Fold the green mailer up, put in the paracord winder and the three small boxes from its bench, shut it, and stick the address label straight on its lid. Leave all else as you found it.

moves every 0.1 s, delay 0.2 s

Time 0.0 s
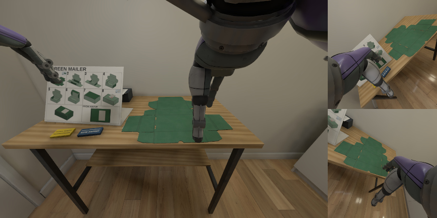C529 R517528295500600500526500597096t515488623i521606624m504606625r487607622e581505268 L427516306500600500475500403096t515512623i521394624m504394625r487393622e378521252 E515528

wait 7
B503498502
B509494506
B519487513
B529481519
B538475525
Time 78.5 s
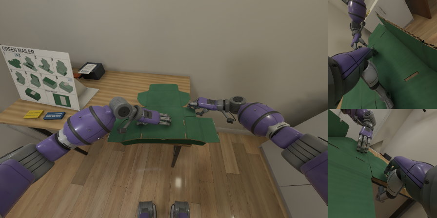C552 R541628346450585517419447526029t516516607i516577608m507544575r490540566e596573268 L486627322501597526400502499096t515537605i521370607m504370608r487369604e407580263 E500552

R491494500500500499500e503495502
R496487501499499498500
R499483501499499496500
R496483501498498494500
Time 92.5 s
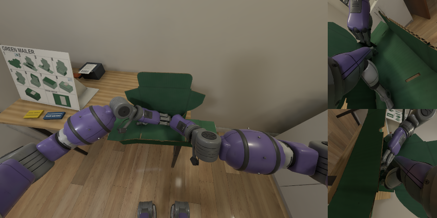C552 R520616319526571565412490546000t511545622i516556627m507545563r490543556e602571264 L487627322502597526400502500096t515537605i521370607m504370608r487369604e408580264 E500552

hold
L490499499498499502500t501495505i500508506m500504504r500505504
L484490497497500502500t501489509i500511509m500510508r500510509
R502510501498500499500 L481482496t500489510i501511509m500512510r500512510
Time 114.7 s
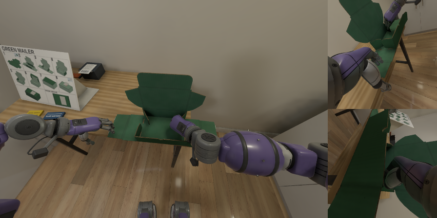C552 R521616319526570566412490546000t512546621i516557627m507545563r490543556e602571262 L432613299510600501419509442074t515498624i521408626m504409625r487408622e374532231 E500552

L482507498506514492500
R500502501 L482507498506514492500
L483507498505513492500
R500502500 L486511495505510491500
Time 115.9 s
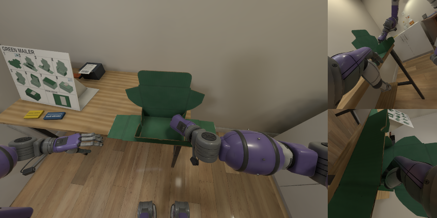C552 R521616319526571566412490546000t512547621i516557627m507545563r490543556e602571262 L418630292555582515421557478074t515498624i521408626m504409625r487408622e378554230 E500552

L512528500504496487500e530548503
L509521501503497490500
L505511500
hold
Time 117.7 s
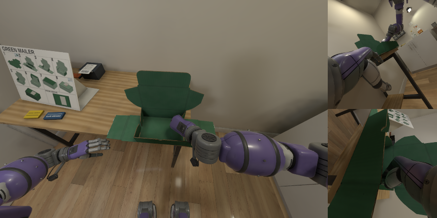C552 R521616318526571566412490546000t511547621i516557627m507545563r490543556e602571262 L424642292571567522436574480074t515498624i521408626m504409625r487408622e392578233 E500552

L513502506500506499500
L509501504
hold
Lr500499499
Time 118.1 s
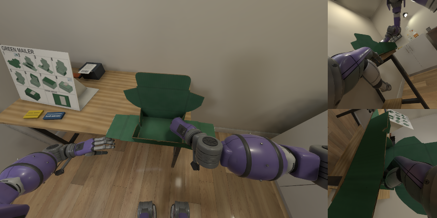C552 R520616316526571566412490546000t511547621i516557627m507545563r490543556e603572261 L430642294574566517436576486074t515498624i521408626m504409625r487408622e396581236 E500552

hold
L500501500500501501500
L500508497499501504500e504504499
L500515494498502506500
L501519492498502508500
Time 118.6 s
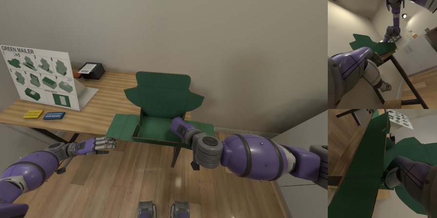C552 R520616316526571566412490546000t511547621i516557627m507545563r490543556e603572261 L431642295574566516436575487074t515498624i521408626m504409625r487408621e396582237 E500552

L502520493499503509500
L509523492498504512500
L516524492498504514500
L513516494498503510500
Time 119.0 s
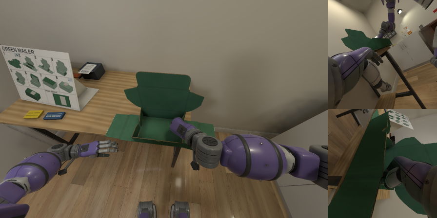C552 R521616316526571566412490546000t511547621i516557627m507545563r490543556e603572261 L431650292567573512428568487074t515498624i521408626m504409625r487407621e398583236 E500552

L505506498
L500500500500500501500
L500500500
hold
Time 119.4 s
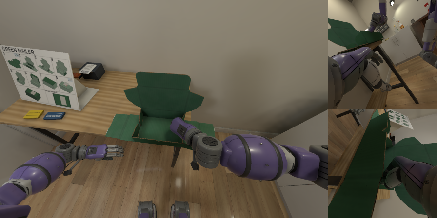C552 R520616316526571566412490546000t511547621i516557627m507545563r490543556e603572261 L435657289557582507419558489074t515498624i521408626m504409625r487407621e397583235 E500552

Li500495500m500491500r500493501
Li500486497m500481498r500486498
Li502482495m500481497r498482496
Li503482494m501481495r498482494
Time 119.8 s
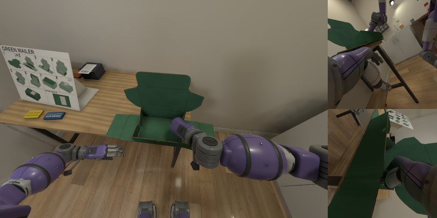C552 R520616316526571566412490546000t511547621i516557627m507545563r490543556e603572261 L435657289557582508419557489076t515498624i521407626m504406626r487405621e397583234 E500552

Li503483493m501482494r497482493
Li502483491m500482492r498483491
Li501485491m500485493r498484490
Li501487491m500489495r499488492
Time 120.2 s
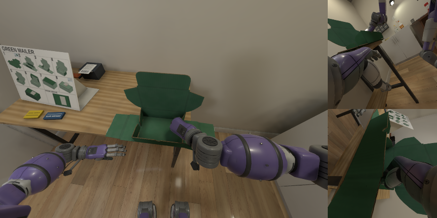C552 R520616316526571566412490546000t511547621i516557627m507545563r490543556e603572261 L435657289557582508419557489096t515498624i524384619m505380620r485382615e397583234 E500552

Li501490492m500493497r499493495
Li501494494m500494497r500495497
Li501494494m500495498r500496498
Li501494494m500495498r500496498
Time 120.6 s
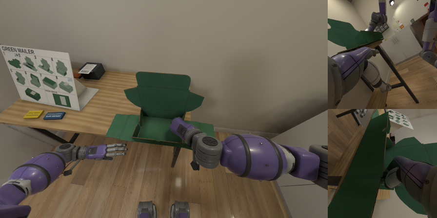C552 R520616316526571566412490546000t511547621i516557627m507545563r490543556e603572261 L435657289557582508419557489096t515498624i525366607m504364613r483365605e397583234 E500552

Lm500495498r500496497
L501499501500500499500i500496495m500495497
L503495502501500493500m500495496
L506491504502500488500m500495496
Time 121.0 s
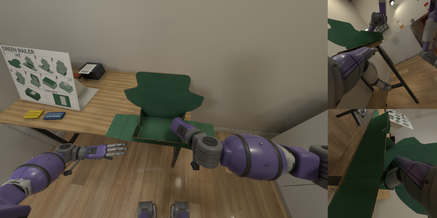C552 R520616316526571566412490546000t511547621i516557627m507545563r490543556e603572261 L435657289557582508419557489096t515498624i526359601m504356610r483359602e397583234 E500552

L508489506502500485500i500497496m500496497
L508488506502500485500
L507487504501500489500
L505487503501500493500
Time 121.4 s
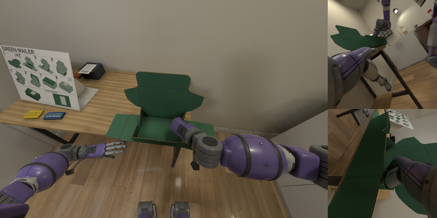C552 R521616316526571566412490546000t511547621i516557627m507545563r490543556e603572261 L437653291568573509428569490096t515498624i526360601m504350605r483358600e401586237 E500552

L503488502
L501490501500500499500r499499499
Rt507532480i511451468 L500490500r499498497
L500489500r498496496
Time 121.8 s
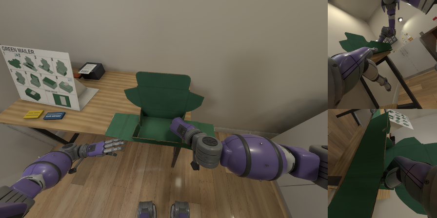C552 R520616316526571566412490546000t511547621i516557627m507545563r490543556e603572261 L440648292576564511436576491096t515498624i526359601m504349605r483358601e403587238 E500552

L499488503r498495494
L499486505r499495494
L498485507i501497496r501496495
L498486506r502497496
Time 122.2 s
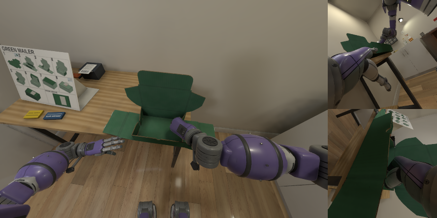C552 R521616316526571566412490546000t511547622i516557627m507545563r490543556e603572261 L440643293576565510436576491096t515498624i526359601m504349605r481357600e400585236 E500552

L499491503r504499498
L499496501r504500499
Lr502500500
Lr500500501
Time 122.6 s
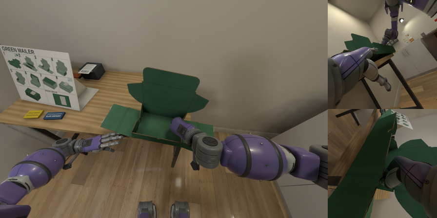C552 R520616316526570566412490546000t512546622i516558627m507545563r490543556e603572261 L439638295576565510436576491096t515498624i526359600m504349605r483357599e398583235 E500552

L501500500r497502504
R500507499 L503500500r495503504
R500509499 L504500501r493499499
R501511499 L505500501r494494493
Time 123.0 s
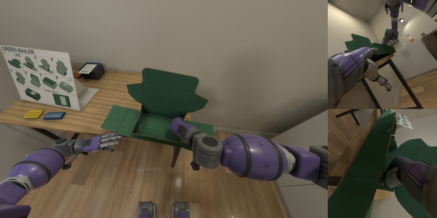C552 R520616316526571566412490546000t512547622i516558627m507545563r490543556e603572261 L439638295576564510436577491096t515498624i526359600m504349605r485359602e398583235 E500552

R501512499 L505499502r498494493
R501512499t510533479i511452469 L502496504r503494493
L498493508r507494493
L495490509r509493491
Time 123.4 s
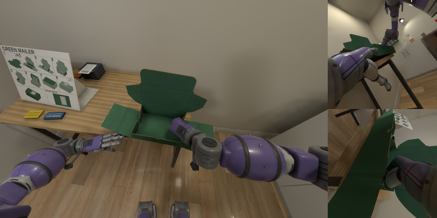C552 R520616316526570567412489546000t510547621i516558627m507545563r490543556e603572261 L441638295576564510436577491096t515498624i526359600m504349605r479361604e398584235 E500552

L495489509r508492490
L495487510500501500500m498500500r504490488
L497486510500502501500m496500500r498493492
L497486510500502501500m494500499r491498499
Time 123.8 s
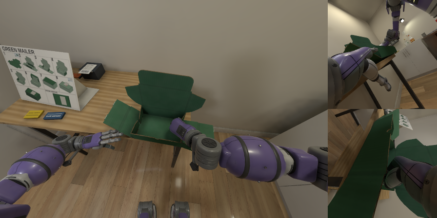C552 R520617316526570567412489546000t510547621i516558627m507545563r490543556e602573260 L439634298576565510436576491096t515498624i526359600m506349605r488357599e397582236 E500552

L497486509500502501500r486505506e493492506
L498487508500502501500r487509510
L499488506499502502500m499498498r491512512
L500488506499501503500m501498499r500501501
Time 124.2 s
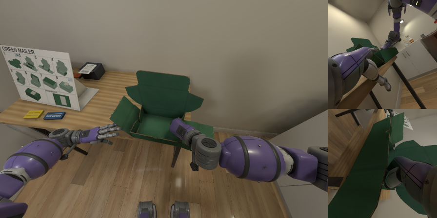C552 R520617316526570567412489546000t510547621i516558627m507545563r490543556e602573260 L438629302575565508435576493096t515498624i526359600m502350605r480353595e395580238 E500552

L500489505m503500500r510493493
L500493503m504501501r513493493
L500497502500500501500m502501502r513493493
L500500501m499501502r513494492
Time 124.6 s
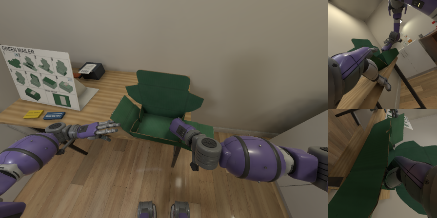C552 R520617316526570567412489546000t510547621i516558627m507545563r490543556e602573260 L438624304573568506432573494096t515498624i526359600m505348604r476362604e393577239 E500552

Lm495502502r512495492
Lm491503502r505495493
Lm488501499r496495493
R502508499 L501501501m486502499r486495494
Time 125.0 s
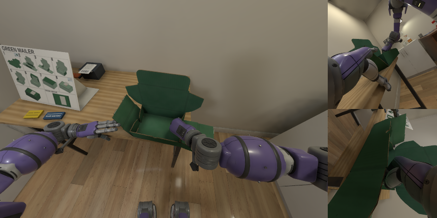C552 R520617316526570567412489546000t510547621i516558627m507545563r490543556e602573260 L437623304573568507432573494096t515498624i526359600m508349605r491357599e392576239 E500552

R502505500 Lm488502500r485496493
R502503501 L502501501m495501501r485497493
R501501501 L503501501m505501503r491496493
R501500501 L508499499m515503505r500495493
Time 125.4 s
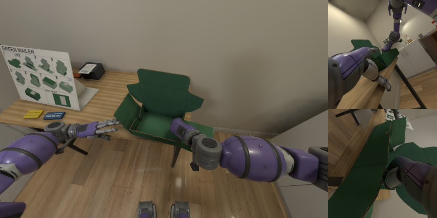C552 R520616316526570566412489546000t511547621i516558627m507545563r490543556e603572260 L438623304573568507432573494096t515498624i526359600m495350604r479354596e392577239 E500552

L516495496m513500501r512494493
L522493494m504498498r514496495
L524494494m498497497r514500500
L518496496m496498498r514503503
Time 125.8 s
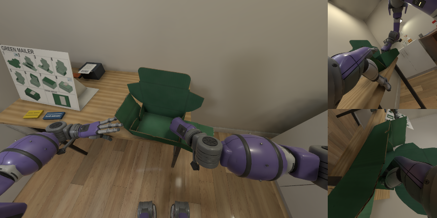C552 R520616316526571566412490546000t511547621i516558627m507545563r490543556e603572261 L441622303573568507432573494096t515498624i526359600m507352608r476349589e392577237 E500552

Lm493498497r510503503
Lm491498497r501501501
L500500500m490497496r490498497
Lm490497496r485496493
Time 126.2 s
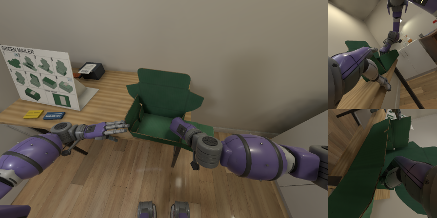C552 R520616316526571566412490546000t511547621i516558627m507545563r490543556e603572261 L448620301573568506432573494096t515498624i526359600m506350605r492352594e392577234 E500552

Lm495498498r485496493
Lm503501501r486497493
L497498502t501522495i496522518m508544524r509537527
L489493504500501499500t501525493i495540526m507557524r515550532e496494505
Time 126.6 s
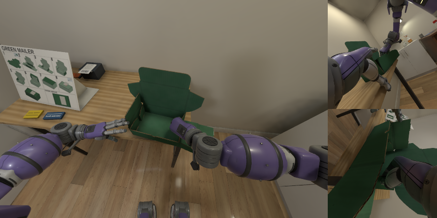C552 R520616316526571566412490546000t512547621i516558627m507545563r490543556e603572261 L448620301573568507432573494096t515498624i526359600m496347601r477351592e392577234 E500552

L483489505t500518494i496539520r514541523
L482487505500500499500i498525508m501519502r505517505
L482489504i499511501m500504500r502494498
L482491504500501499500t500498501i500506499m500504500
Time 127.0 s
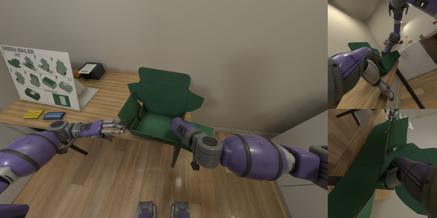C552 R520616316526571566412490546000t512547621i516558627m507545563r490543556e603572261 L444617303573568506433574495096t515520618i522396625m504400626r486394620e390575236 E500552

L481493504500501498500t500493504i500501499m500504500
Rt508533479 L482495505t500491505i500501499r500497499
L480495508500500499500t500488504m500502499
L479494512500501498500t500487502r500499500e507504515
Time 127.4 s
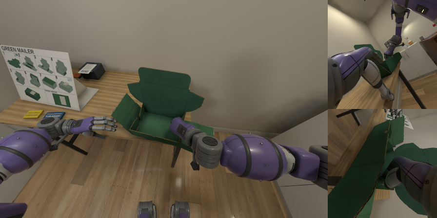C552 R520616316526571566412490546000t512547621i516558627m507545563r490543556e603572261 L437613304575566506434575495096t515518620i521408626m504406626r488389619e389573237 E500552

L482495512
L490498508t500494500
Lt500499500i500501500
Lt500497500i500500501r500517503
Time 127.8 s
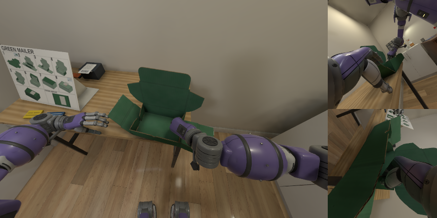C552 R520616316526571566412490546000t511547621i516558627m507545563r490543556e603572261 L429611308577564506436577495079t515503624i521408625m504408625r488388619e391574243 E500552

Lt500497500r500518504
L500501502t500494500i500505500m500505500r500501502
L499503507t500494500i500503499r500497500
L502504514t500495500i500503499r500503499
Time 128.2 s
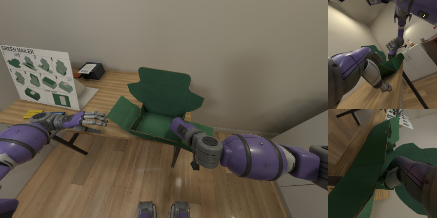C552 R520616316526571566412490546000t511547621i516558627m507545563r490543556e603572261 L428611309576564505436577495076t515499624i521408626m504408625r488401621e391574244 E500552

L507503524500501500500t500491500i500503500m500502500r500512499
L511501530500502500500t501483499i500509500m500505500r500513500
L513500533500503500500t500501500i500501500m500500501
L514499528500503500500i500498500
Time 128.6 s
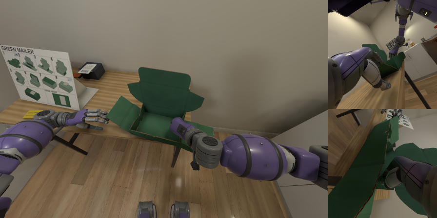C552 R520616316526571566412490546000t511547621i516558627m507545563r490543556e603572261 L429612314577564505436577496064t515492624i521413625m504413625r488404621e395575250 E500552

L515496517500502500500m500498500
L516495508500502500500
L517494504500502499500
Rt507533479 L518493503500503499500
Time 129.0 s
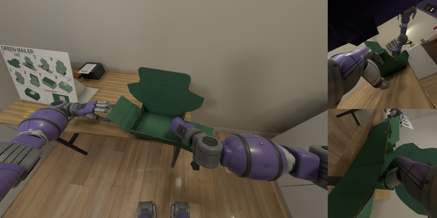C552 R520616316526571566412490546000t511547621i516558627m507545563r490543556e603572261 L435611325577564502436577498062t515492624i521414625m504414626r488413622e403575264 E500552

L518491500500503498500
L518489498500503498500
L518489496500503497500m500499500e499501496
L518490496500504497500
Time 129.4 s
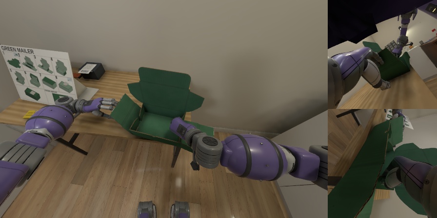C552 R520616316526571566412490546000t511547621i516558627m507545563r490543556e603572261 L442608326578563499438578501063t515493624i521414625m504415625r488413622e404576264 E500552

L518493497500504497500
L518496497500504497500
L518497497500503497500
L521497496500504498500i500498500
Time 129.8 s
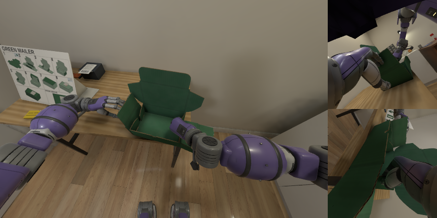C552 R520616316526571566412490546000t511547621i516558627m507545563r490543556e603572261 L449605325580560494440580504063t515493624i521415625m504414625r488413622e405577263 E500552

L527498495500505500500
L530501494500507504500
L528504495501507508500
L521504497502506508500
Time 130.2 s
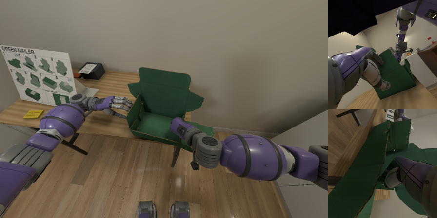C552 R520616316526571566412490546000t511547621i516558627m507545563r490543556e603572261 L458603323581558490443582507063t515493624i521415625m504414625r488413622e408580263 E500552

L512503498i500497501
L504502499500501502500
L500501500i500501500
hold
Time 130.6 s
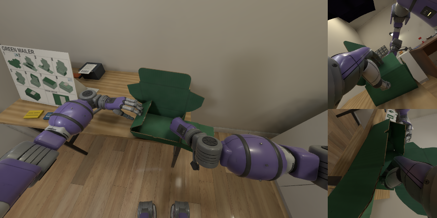C552 R520616316526571566412490546000t511547621i516558627m507545563r490543556e603572261 L467605321574565484437576514064t515493624i521413625m504415625r488413622e410580265 E500552

L501501500501500501500t500497500i500500499m500502501r500503500
L506502497502501507500t500494500i500504500m500505501r500505500e493496499
L510504495503503513500i500505500r500505500
L512506496504502517500t500496500i500506500m500504500r500504500
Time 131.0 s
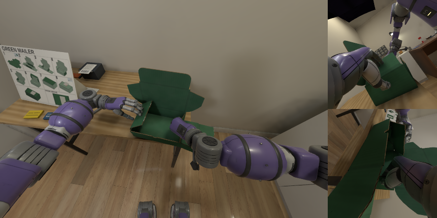C552 R521616316526571566412490546000t511547621i516558627m507545563r490543556e603572261 L467605321574566484436576514063t515492624i521413625m504415625r488413622e410580265 E500552

L511507497504501519500t500496500i500502500m500501500
L508507498504500518500t501487499i500507500m500504500
L506507499504500517500t501488499i500505500m500503500r500505500
L506508499504500516500t501495500i500502500m500502500
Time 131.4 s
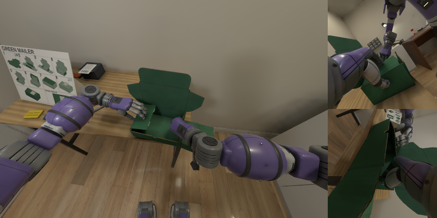C552 R520616316526571566412490546000t511547621i516558627m507545563r490543556e603572261 L470607320557581486422559519052t515487624i521419625m504419625r488419622e406577265 E500552

L506507499503500513500t500498500
L505506499502500508500i500499500
hold
Lt500498500i500498500
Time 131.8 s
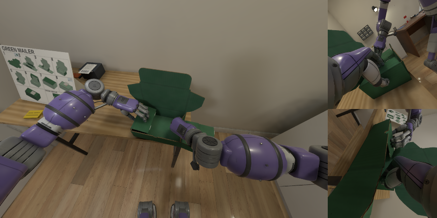C552 R521616316526571566412490546000t511547621i516557627m507545563r490543556e603572261 L472610319537592491410538521046t515483624i521422625m504421625r488424622e404574266 E500552

Lt499499500i500498500m500499500
L501502500500500501500t500496500i500501500m500501500
L499505500501500506500i500501500
L497508501503500512500t500493499i500504500m500504500r500502500
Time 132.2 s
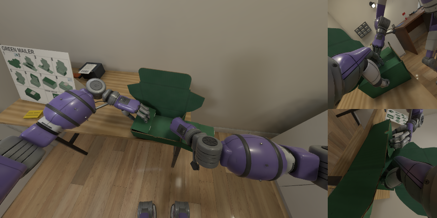C552 R521616316526571566412490546000t511547621i516557627m507545563r490543556e603572261 L472611319535593492409536522049t515485624i521420625m504420625r488424622e404574266 E500552

L499509500503500515500m500505500r500503500
L501508500503500515500t500495500i500505500m500505500r500503500
L502507500503500513500i500504500m500504500r500503500e500493507
L502507500503500512500t500496500i500504500m500504500r500503500
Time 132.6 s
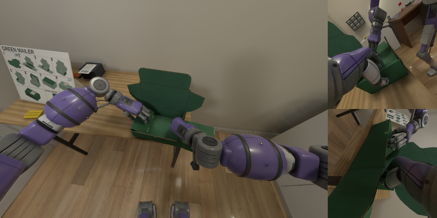C552 R521616316526571566412490546000t511547621i516557627m507545563r490543556e603572261 L471613319519598495405519523041t515479624i521424625m504423625r488426622e403572267 E500552

Rt506533479i510452469 L501504500502500507500t500495499i500504499r500503500
Lt500494499m500503500r500503500
L500501500t500493499i500503500m500503500r500503500
Lt500492499i500503500r500502500
